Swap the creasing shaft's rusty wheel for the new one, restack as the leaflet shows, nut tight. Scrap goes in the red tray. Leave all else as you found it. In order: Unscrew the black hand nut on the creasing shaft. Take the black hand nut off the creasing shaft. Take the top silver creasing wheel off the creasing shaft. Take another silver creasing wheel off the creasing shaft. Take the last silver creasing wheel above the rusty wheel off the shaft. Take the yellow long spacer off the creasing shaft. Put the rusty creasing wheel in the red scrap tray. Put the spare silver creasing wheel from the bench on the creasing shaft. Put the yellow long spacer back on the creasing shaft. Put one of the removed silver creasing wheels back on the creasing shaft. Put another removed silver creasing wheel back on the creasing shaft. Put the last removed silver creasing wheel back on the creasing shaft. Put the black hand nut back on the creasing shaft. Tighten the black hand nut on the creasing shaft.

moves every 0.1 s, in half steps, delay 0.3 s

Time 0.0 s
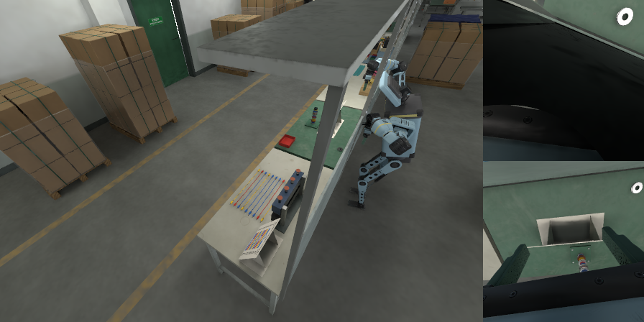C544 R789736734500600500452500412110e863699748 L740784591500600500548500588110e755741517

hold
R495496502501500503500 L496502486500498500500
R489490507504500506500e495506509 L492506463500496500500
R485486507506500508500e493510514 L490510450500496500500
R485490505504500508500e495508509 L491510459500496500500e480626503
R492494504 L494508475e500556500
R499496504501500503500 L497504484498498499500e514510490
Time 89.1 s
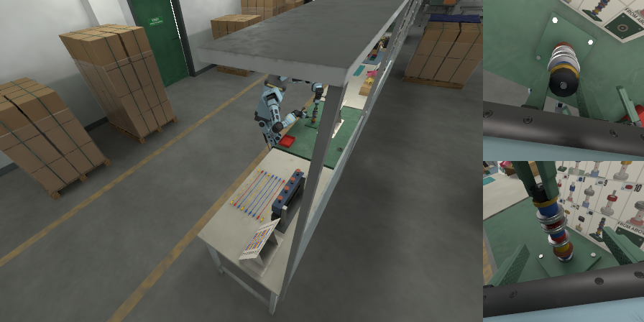C544 R677820763589531532534500406110e573808691 L694811775500600500470500404038e686751851

L500500500500468500500
L500500500500468500500
L500500500500468500500
L500500500500468500500
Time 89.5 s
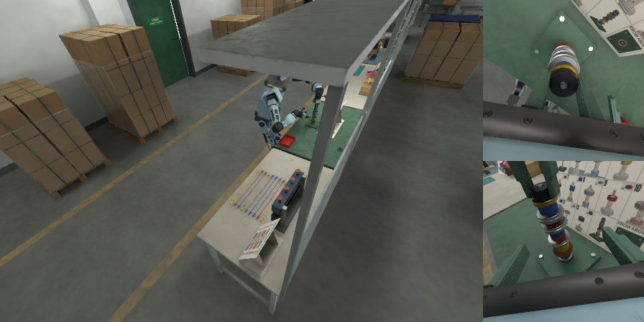C544 R677820763589531532534500406110e573808691 L694811775500600500494500400038e685751851

L500500500500468500500
L500500500500468500500
L500500500500470500500
L500500500500470500500
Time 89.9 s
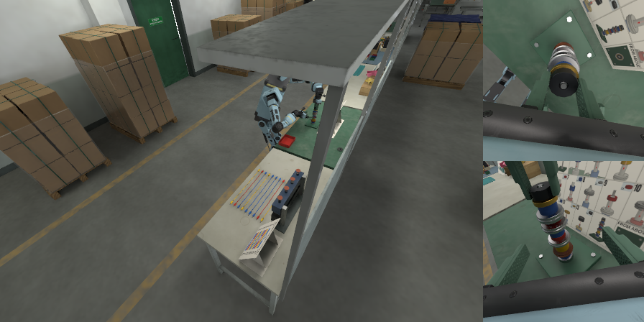C544 R677820763589531532534500406110e573808691 L694811775500600500518500402038e685750851

L500500500500470500500
L500500500500468500500
L500500500500468500500
L500500500500470500500
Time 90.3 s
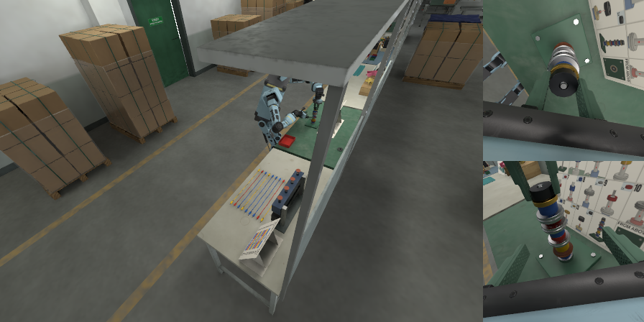C544 R677820763589531532534500406110e573808691 L694811775500600500540500408038e685750851

L500500500500476500500
hold
hold
hold
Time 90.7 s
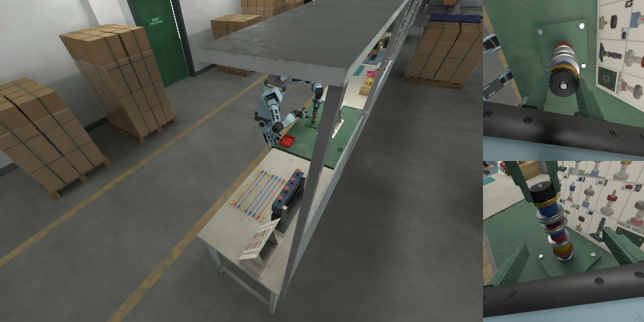C544 R677820763589531532534500406110e573808691 L694811775500600500559500420038e685750851

L499500502500490500500
L502500501500470500500
L502500501500458500500
L502500501500454500500
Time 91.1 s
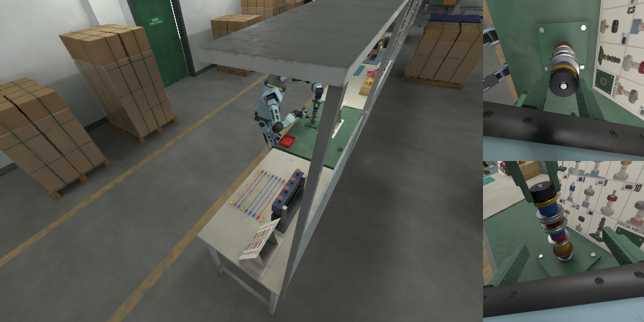C544 R677820763589531532534500406110e573808691 L694811775500600500564500423038e685750851

L500500500500452500500
L500500500500452500500
L500500500500464500500
hold
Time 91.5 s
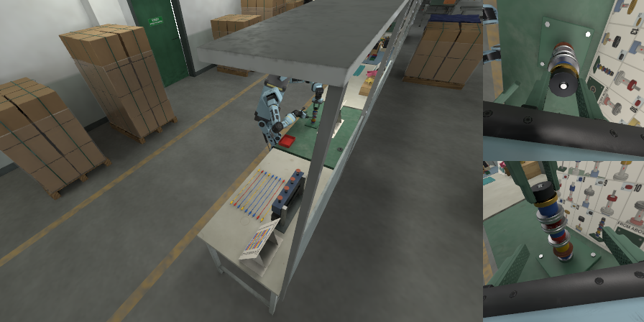C544 R677820763589531532534500406110e573808691 L694811775500600500586500448038e685750851

L499500502500496500500
hold
hold
L500500500500500500520
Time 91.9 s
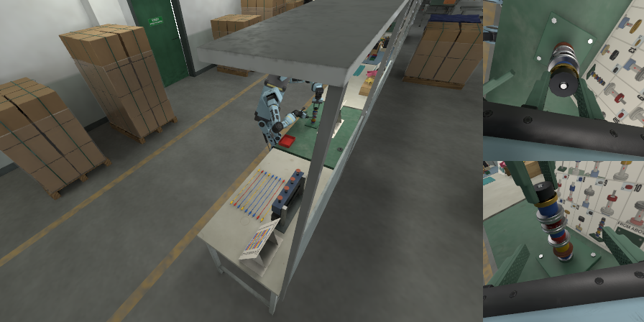C544 R677820763589531532534500406110e573808691 L694811775500600500593500463038e685750851

hold
hold
hold
hold
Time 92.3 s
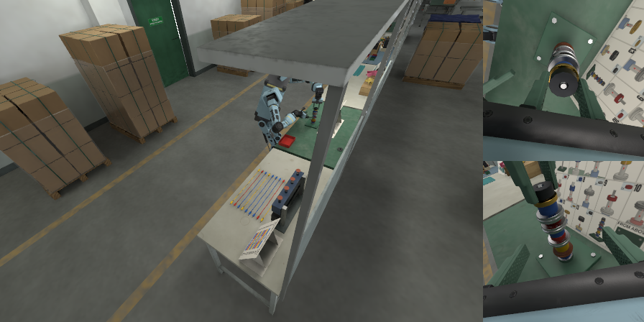C544 R677820763589531532534500406110e573808691 L694811775500600500593500463055e685750851

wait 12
L500500500500514500500
L500500500500540500500
L500500500500556500500
L502500501500562500500
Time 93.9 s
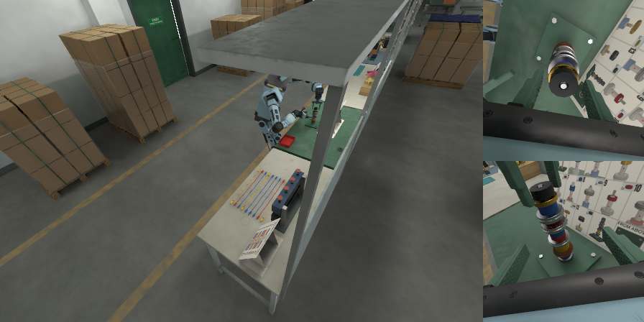C544 R677820763589531532534500406110e573808691 L694811775500600500592500462058e685750851

L502500501500562500500
L499500502500562500500
L499500502500562500500
L500500500500562500500
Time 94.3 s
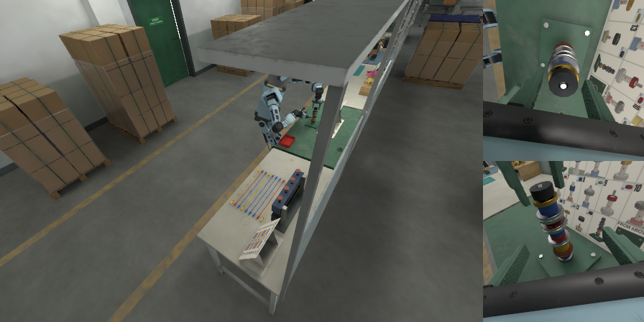C544 R677820763589531532534500406110e573808691 L695811775500600500570500428058e686752851

L501500498500562500500
L500500500500562500500
L500500500500562500500
L500500500500562500500
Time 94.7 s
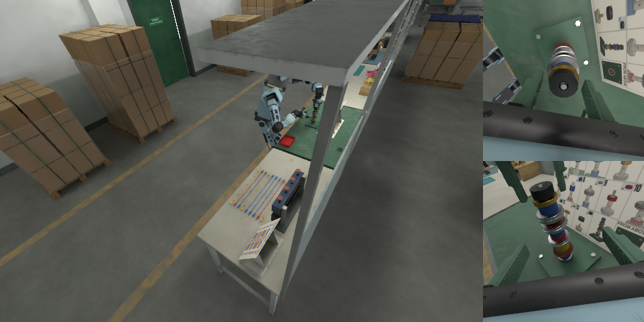C544 R677820763589531532534500406110e573808691 L695811775500600500530500405058e686754852

L500500500502562501500
L500500500502562501500
L500500500500562500500
L500500500500562500500
